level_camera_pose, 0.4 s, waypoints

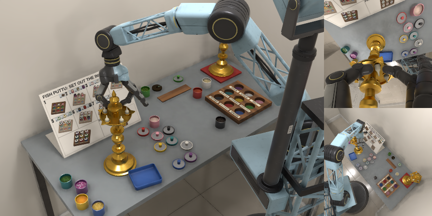R -174 993 1247, 6 98 -21, 96 0 28, 21, tips 0 -24 158, 30 109 169, 0 21 160, -30 109 169. Base. Camera 1284, 0 63 78, 100 0 0
R457748562506598479596500528021t500500500i500500500m500500500r500500500 B500500500

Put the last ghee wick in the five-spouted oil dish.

R455741564507598479596500529025t500497500i500515488m500503500r500515488
